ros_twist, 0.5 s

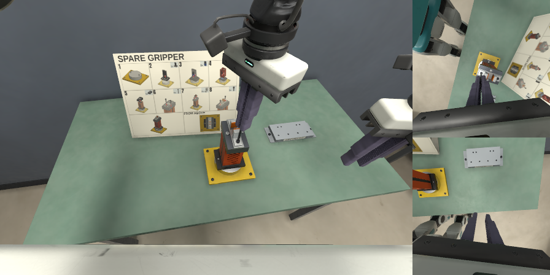R 335 -349 1003, 0 0 -100, -6 -100 0, 24. L 394 -84 1065, 0 0 -100, 82 57 0, 4. Base. Head 0 54. Camera 143 0 1359, 58 0 -81, 0 -100 0

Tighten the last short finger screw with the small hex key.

right_twist: {linear: {x: 0.000, y: 0.000, z: 0.000}, angular: {x: 0.00, y: 0.00, z: 0.00}}
right_gripper: {position: 0.024}
left_twist: {linear: {x: 0.002, y: 0.006, z: -0.001}, angular: {x: 0.00, y: 0.00, z: 2.01}}
left_gripper: {position: 0.000}
cmd_vel: {linear: {x: 0.000, y: 0.000}, angular: {z: 0.000}}
head: {pan: 0.00, tilt: 0.00}
